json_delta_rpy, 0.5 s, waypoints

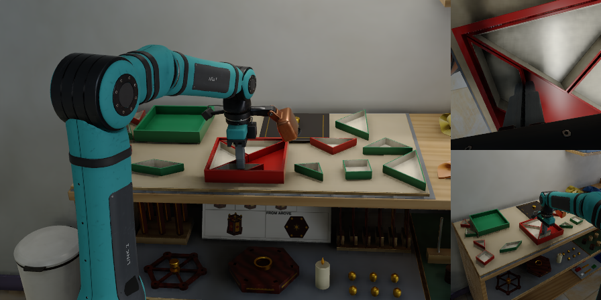R 648 -1 842, 0 0 -100, 96 29 0, 2. Camera -607 -612 1556, 80 42 -43, 43 -90 -6

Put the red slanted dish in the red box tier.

{"arm": {"position": {"x": 0.0, "y": 0.3, "z": -1.2}, "rotation": {"roll": 0.0, "pitch": 0.1, "yaw": 0.0}, "grip": 0.12}}
